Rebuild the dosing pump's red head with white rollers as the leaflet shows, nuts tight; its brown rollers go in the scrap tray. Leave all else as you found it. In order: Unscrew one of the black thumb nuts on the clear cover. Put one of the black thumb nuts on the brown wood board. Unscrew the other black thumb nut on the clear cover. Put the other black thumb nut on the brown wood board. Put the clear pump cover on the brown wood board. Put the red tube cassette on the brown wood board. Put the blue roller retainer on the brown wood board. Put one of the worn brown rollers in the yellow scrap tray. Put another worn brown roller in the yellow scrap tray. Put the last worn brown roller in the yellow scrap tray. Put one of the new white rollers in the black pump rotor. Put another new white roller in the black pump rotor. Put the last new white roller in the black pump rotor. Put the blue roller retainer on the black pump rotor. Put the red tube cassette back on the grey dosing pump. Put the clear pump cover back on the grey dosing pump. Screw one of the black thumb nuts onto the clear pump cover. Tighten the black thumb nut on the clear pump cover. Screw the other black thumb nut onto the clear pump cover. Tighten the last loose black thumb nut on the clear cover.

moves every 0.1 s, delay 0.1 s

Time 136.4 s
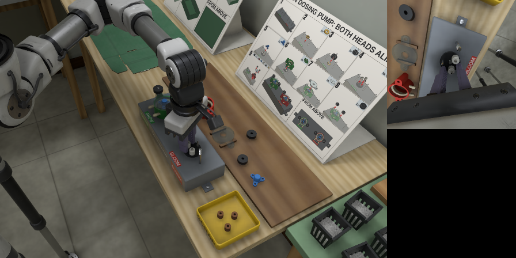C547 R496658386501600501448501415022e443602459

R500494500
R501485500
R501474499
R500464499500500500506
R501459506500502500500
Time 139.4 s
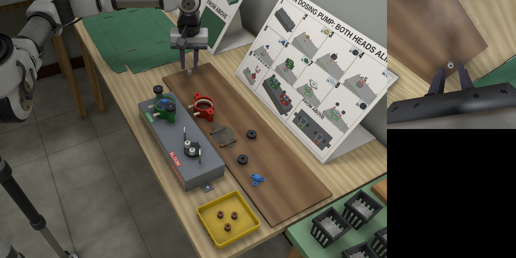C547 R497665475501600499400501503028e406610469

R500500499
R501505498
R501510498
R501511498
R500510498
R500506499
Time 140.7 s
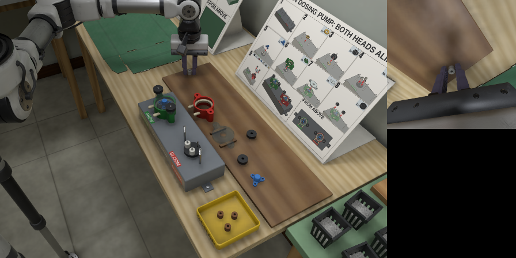C547 R497670474501600499400501503013e407612469

hold
R500498500
R500491499500500500497
R501484499500500500497
R501480499500500500497
R500481499500501500497
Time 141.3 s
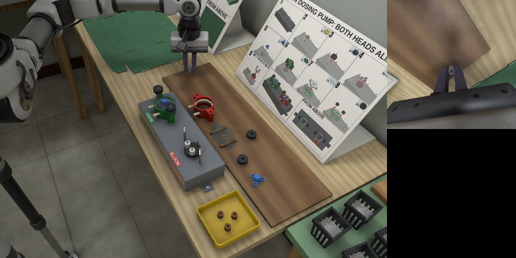C547 R497666474501600499400501503013e407610469

R500488500500501500497
R500497500500500500497
R500501500500500500497
R500501500500500500497
R500498500500500500497
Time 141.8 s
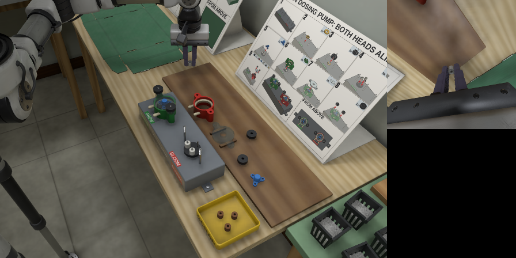C547 R498661473501600499400501503013e407608469

R500486499500504500497
R501472497500509500497
R502462487500514500497
R502461476500517500497
R501469464500518500497e506488498
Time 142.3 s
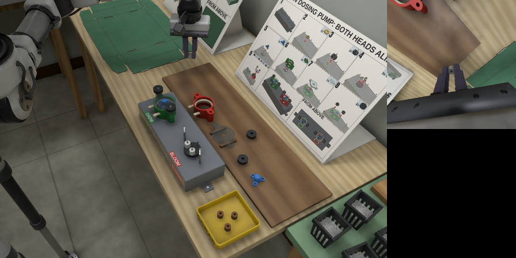C547 R498650471501600499401501516013e408602469

R501480455500518500497e506495499
R503490450500516500497
R504496447499515501506
R504501447499515501500
R503503448499515500500
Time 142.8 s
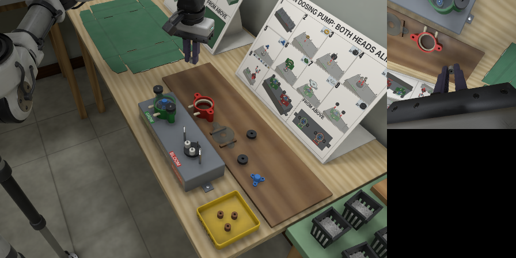C547 R499640446501600499411501546013e412598468

R503501448500515500500
R503499448500514500500
R504500449499514500500
R504501449499515500500
R503501449500515500500
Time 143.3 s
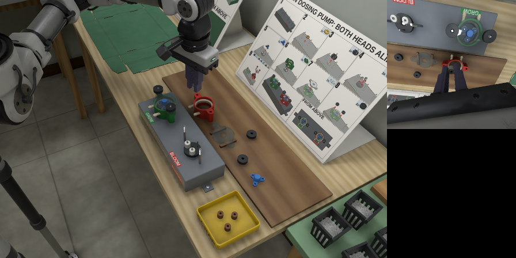C547 R501641418500600499427501569013e425597466

R502502448500515500500
R503504447499514500500
R503508450499513500500
R502517466500509500500
R501523483500505500500
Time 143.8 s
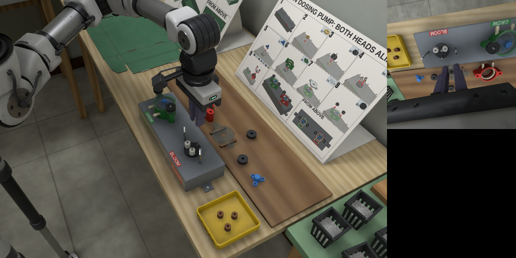C547 R502643389500600499449501586013e444596458

R501519495
R500512499
R499505500
hold
hold
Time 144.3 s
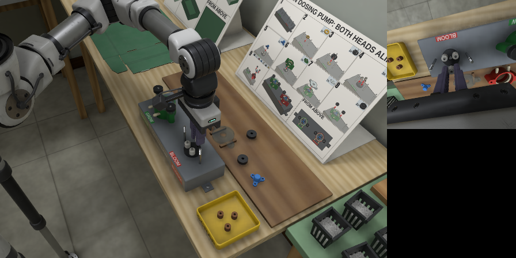C547 R502651385500600499453501588013e447600457

hold
R500503500
R500506501
hold
hold
hold
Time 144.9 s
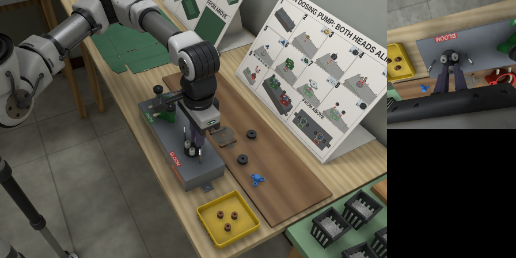C547 R502653385500600499453501588013e447601457

R500504500
R500508500
R500510500
R500509500
R500506500
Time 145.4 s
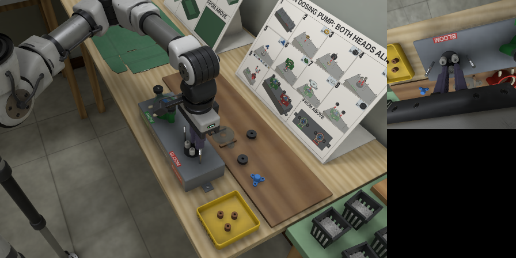C547 R502656385500600499453501588013e447602457

hold
hold
R500500500500500500514
R500500500500500500509
hold
hold
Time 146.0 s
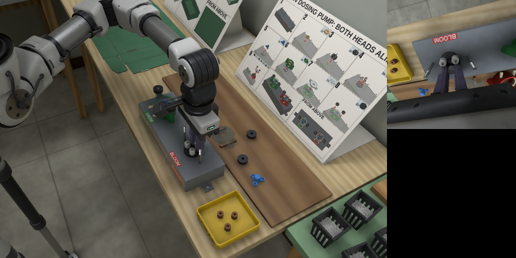C547 R502657385500600499453501588018e447603457

hold
hold
R501499500
R501492500
R501483499500500500506
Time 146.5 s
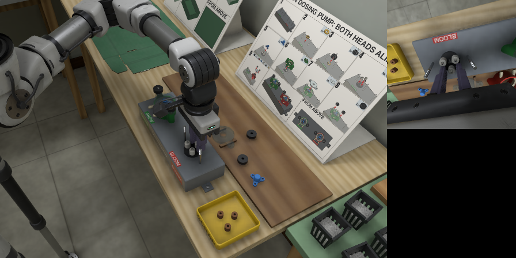C547 R502656385500600499453501588022e447603457

R505471498500499500500
R512465496500498500500
R529475488500495500500
R544489480500492500500
R551498477500490500500
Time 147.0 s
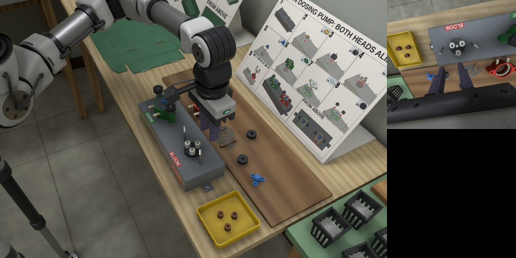C547 R511643381500600499448501585028e452595453

R551503479500490500500
R546514481500489499500
R540527483500488499500
R529539488500488499500
R517544493500489499500
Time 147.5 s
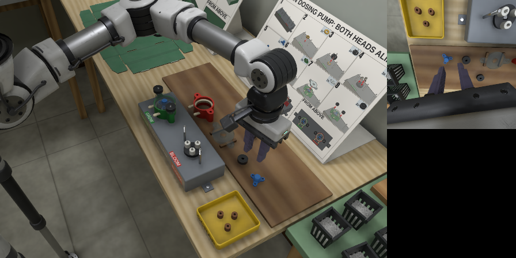C547 R536650371500600499431501573028e471596436

R508537496500492499500
R503526498500495500500
R500513499
hold
R500500500500500499500
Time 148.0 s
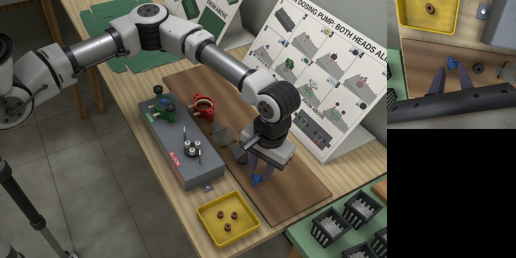C547 R539664369500600499424500565028e474604433

hold
R500501500
R499504500
R498507500
R498509501
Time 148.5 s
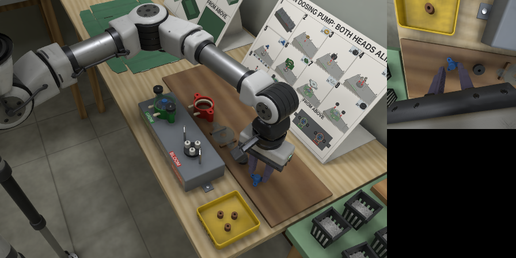C547 R539665369500600499424501565028e474604433

R498510501
R499507500
hold
hold
R500500500500500500484
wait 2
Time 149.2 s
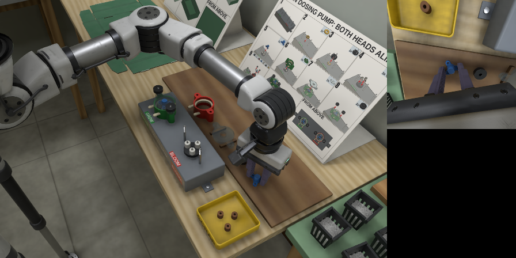C547 R538669369500600499424501565028e474606434

hold
hold
hold
R500498500
R500492500500500500496
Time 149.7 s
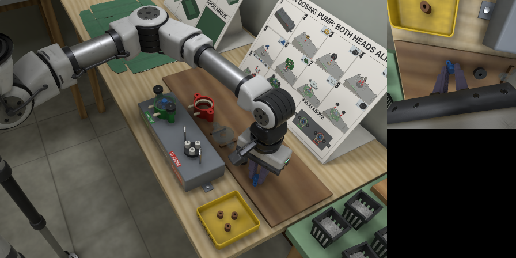C547 R538669369500600499424501565015e474606434

R501486501
R501483501
R501484501
R501490501
hold
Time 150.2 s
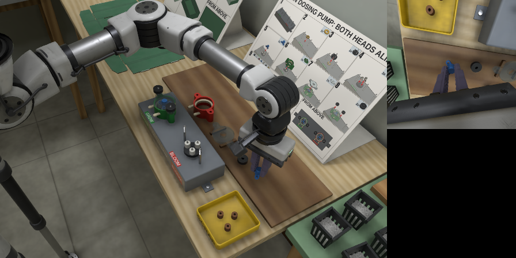C547 R538661370501600499424501565015e474603434

R500500500
hold
R500498500
R499486500500497500500
R497472501500494500500
R489461503500491500500e493483505
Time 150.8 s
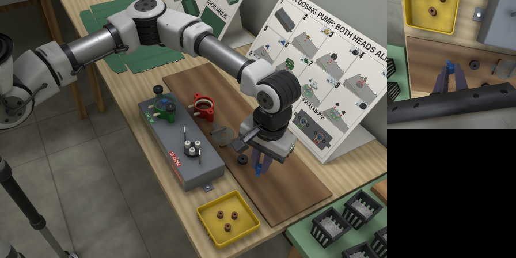C547 R538657370501600499422501563015e473601434

R479458506500489500500
R466468510500488501500
R456481514500488501500
R451492516500489501500
R449498517500490501500
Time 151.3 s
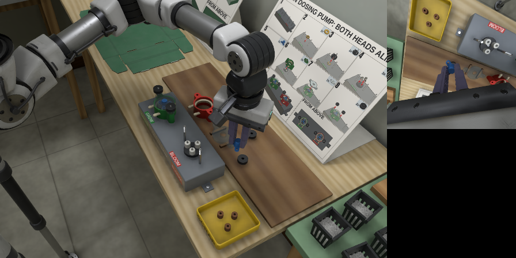C547 R522641375501600499411501545015e464592442

R450504518500491501500
R455510518500492501500
R468519513499494501500
R482525507499497501500
R493521503
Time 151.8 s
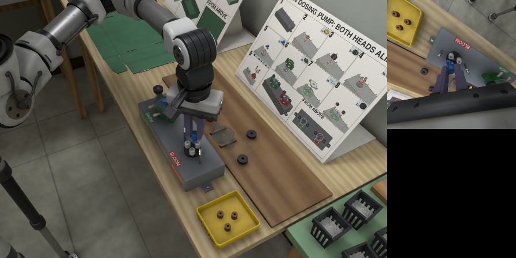C547 R500646383501600499405501532015e446592456

R499512501500499500500
R500505500
hold
hold
R501500499
R502500499500501500500
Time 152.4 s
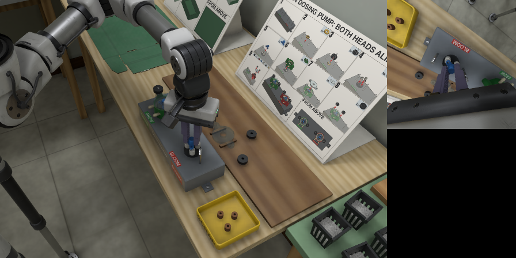C547 R499651384501600499405501531015e445595457

R502501499
R501502499
hold
R500501500
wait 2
R500503500
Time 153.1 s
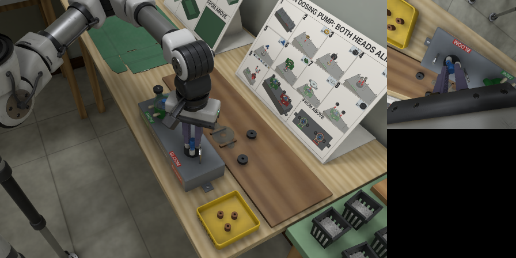C547 R499651384500600499405501532015e445595457

R500505501
R500504501
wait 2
R500502500500500500514
R500502500500500500513
hold
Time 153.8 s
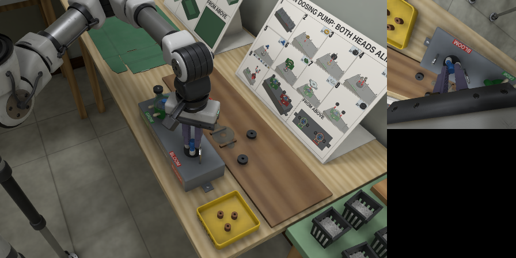C547 R499652384501600499405501532015e445596457

hold
hold
hold
R500498501
R500494501
R500484503500499500540
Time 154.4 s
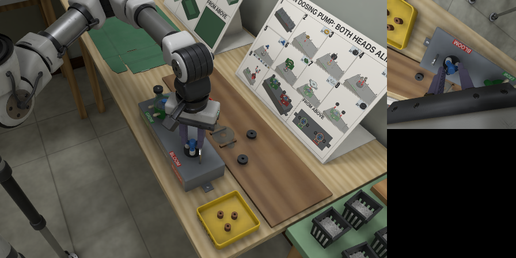C547 R499652384501600499405501532028e445596457

R500470506500497500540
R503469518500493500540
R507480535501488500540
R510491547500485500540
R510497550500483500535
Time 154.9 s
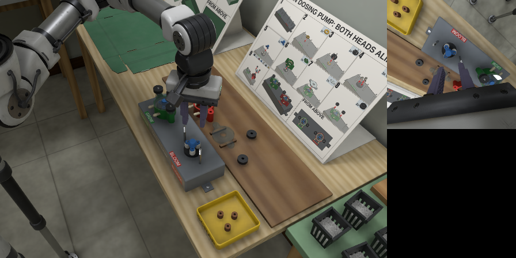C547 R501641392501600499402501522038e439590459

R508499550500482500500
R507500549500482500500
R507508547501481500500
R507519544501479500500
R506530535500478500500
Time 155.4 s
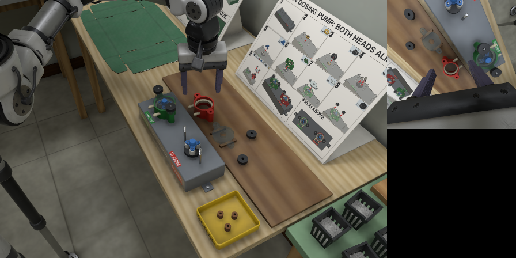C547 R505641419501600499401501488073e427592464

R503538523500480500500
R501537512501485500500
R500528503501490500500
R500516499500494500500
R500506498
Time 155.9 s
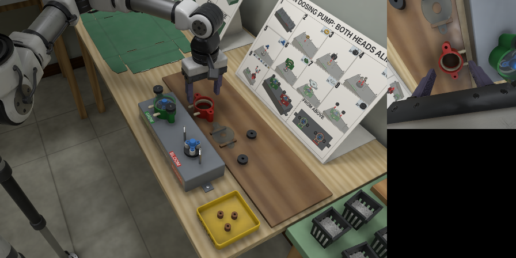C547 R507658431501600500410500457073e424599466

hold
hold
hold
R501508500
R502515500e502512501
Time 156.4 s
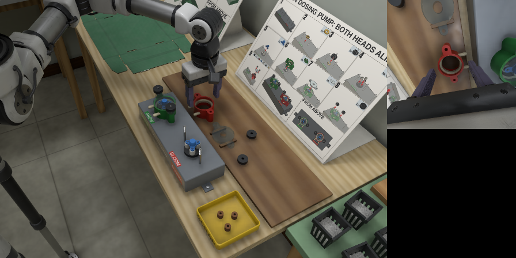C547 R507660430501600500411501455073e424600466

R502515500
R501512500
hold
R500502500
R501500500500500499481
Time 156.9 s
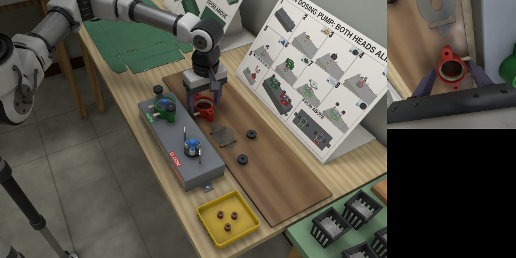C547 R508666430501600500411500455073e425604466

hold
hold
hold
hold
hold
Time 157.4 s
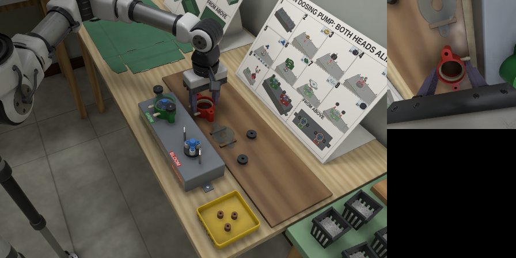C547 R508666430501600500411501455058e425604466

R500499500
R499491501500500500493
R499483501500500500504
R498480500
R498481500
R499488500
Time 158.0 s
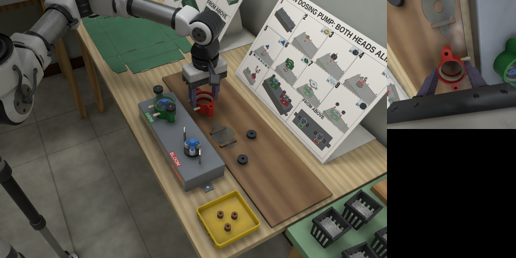C547 R507660430502600500411501455058e424601466

hold
hold
hold
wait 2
R500484500
R499468497
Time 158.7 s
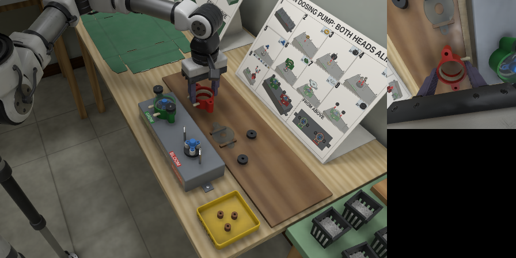C547 R507657430501600500411501455058e423599466

R497460487
R497461475
R497471463
R495483455
R493492449500500501500
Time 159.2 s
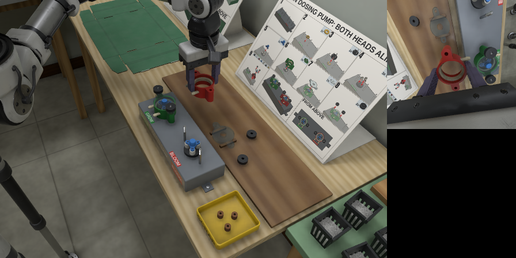C547 R506639420502600500411501455058e426589463

R492498446
R491500447
R491500450
R493503458
R495507469
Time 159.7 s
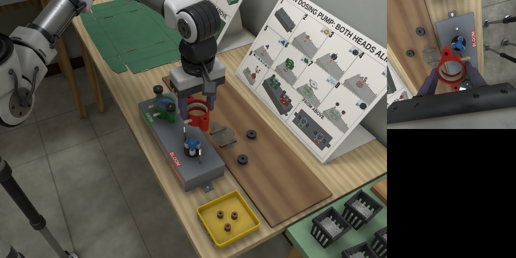C547 R501637392501600500411501455058e439584457

R497509483
R499509495
R499506500
R500502501
hold
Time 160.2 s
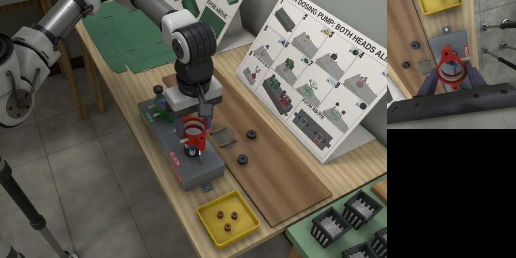C547 R500641384501600500411501455058e444584455

hold
R499500500500499500500
R498500501
R498503501
R498505500
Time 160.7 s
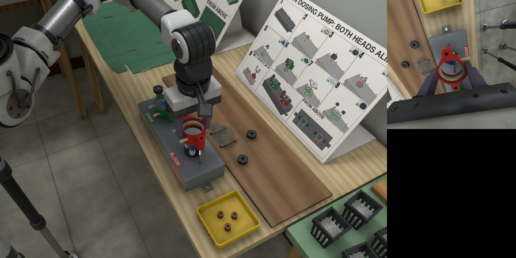C547 R499641384501600500411501454058e443584455

R499504500
hold
hold
hold
R500508501
R500516501
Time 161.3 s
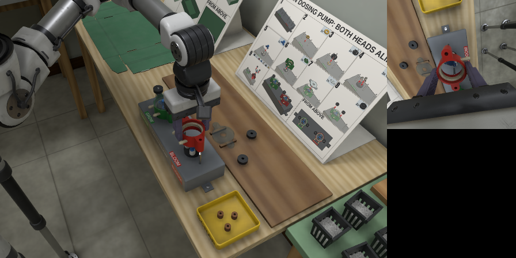C547 R499643384501600500411501454058e443585455

R500519500
R500518499
R500518500
R500517501
R500513501
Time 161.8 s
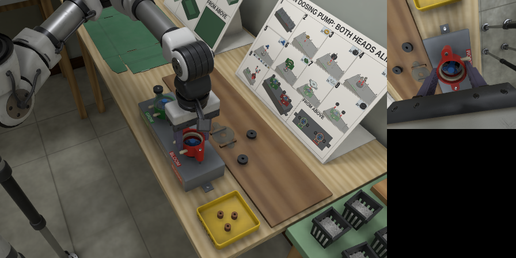C547 R499652384501600500411501454058e445589456

R500509500
R500505500
hold
hold
R500502500500500500514
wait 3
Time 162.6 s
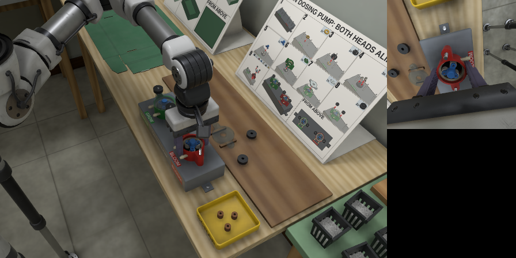C547 R499656384501600500411501454058e445591456

hold
hold
R499496500
R499491500
R499480501
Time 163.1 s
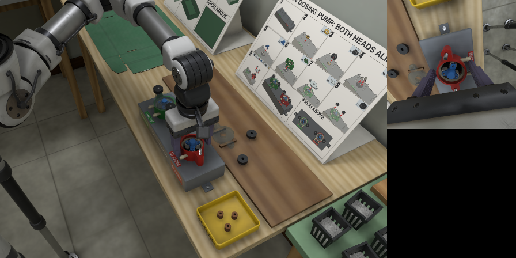C547 R499656384501600500411501454072e445591456

R501467501
R509464508
R522471520
R531483530
R535497533
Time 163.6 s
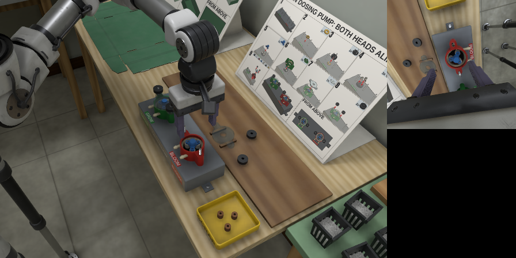C547 R503641388501600500411501454072e443585456

R532514531
R527529525
R519539517
R511544510
R506540504
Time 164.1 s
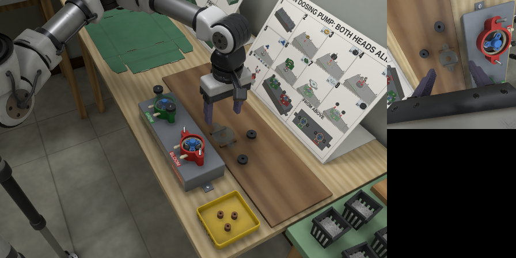C547 R519650403501600499411500454072e445592456

R503530501
R501518500
hold
R500501500
R500500500
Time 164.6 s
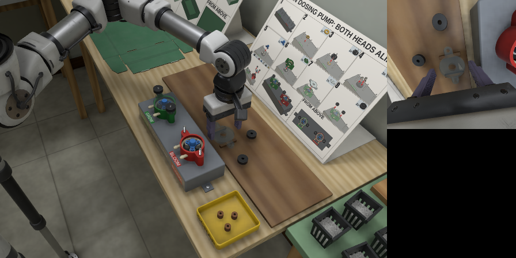C547 R521664404501600500411501454072e447598457

hold
R499502501
R498504502500501500500
R498507502e498506502
R499509501e500508501
R499508500
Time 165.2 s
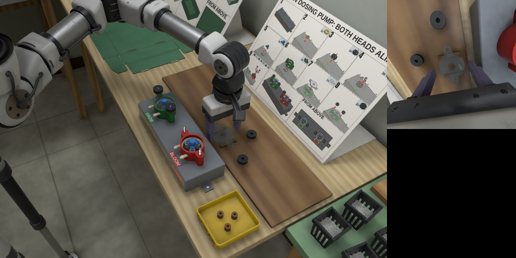C547 R520666404501600500411501455072e446600457

hold
hold
R500500500500500500483
hold
hold
hold
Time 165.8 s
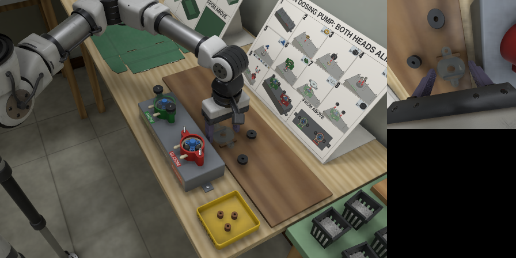C547 R520668404501600500411501455072e446601457

hold
hold
R500499500
R500492500
R500485501
R499482501
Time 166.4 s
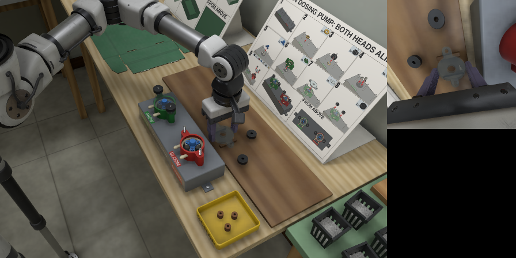C547 R520667404501600500411501455058e446600457

R500484501
R500490501
hold
hold
hold
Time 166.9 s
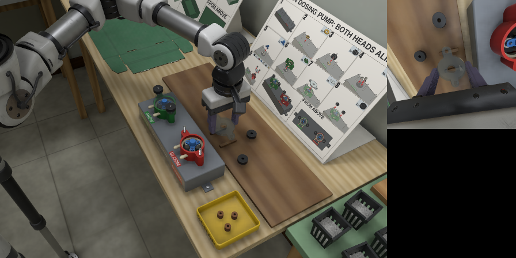C547 R520660405501600500411501455058e445597457

R500488500
R499474499
R495465495
R489463488
R479470478
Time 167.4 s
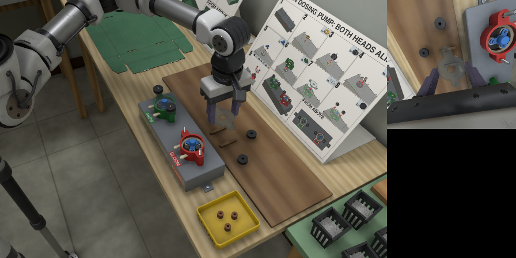C547 R518649403501600500411501455058e445592457

R471480470
R469491467
R470500469
R474505474
R480508481
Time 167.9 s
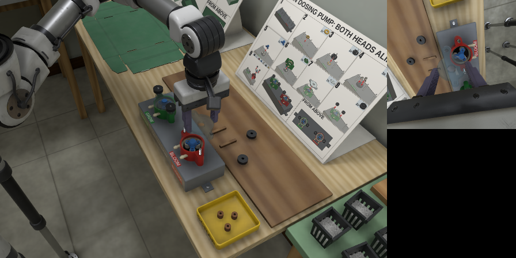C547 R503642388502600500411501455058e443585456

R489509489
R496508497
R499505500
hold
hold
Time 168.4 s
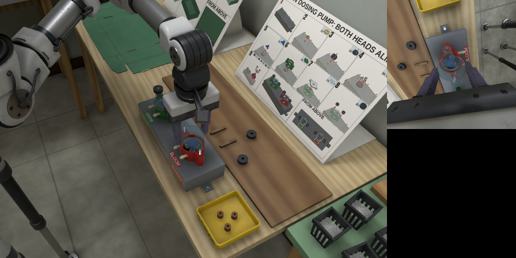C547 R499646384501600500411501455058e443586456

hold
R501499500
R502500501500499500500
R501503501
R500505501
R500504500
hold
